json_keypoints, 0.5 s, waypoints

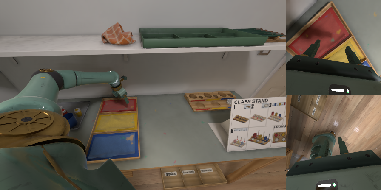R 361 -270 143, 5 0 -100, 0 -100 0, 30. L 461 549 115, 26 -2 -96, -8 -100 0, 82. Base. Head 41 39. Camera 116 58 628, 58 51 -63, 66 -75 0
{"right": {"points": [354.5, -269.7, 262.6, 360.6, -245.2, 142.7, 360.7, -295.0, 142.8]}, "left": {"points": [429.3, 551.7, 231.2, 456.5, 498.5, 115.2, 464.9, 600.2, 115.5]}, "base": [0.0, 0.0, 0.000], "head": [0.722, 0.682]}

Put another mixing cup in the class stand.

{"right": {"points": [354.8, -270.3, 262.4, 360.8, -245.7, 142.5, 360.9, -295.5, 142.6]}, "left": {"points": [429.5, 551.1, 231.4, 456.7, 498.0, 115.4, 465.1, 599.7, 115.7]}, "base": [-76.9, 79.1, 0.000]}
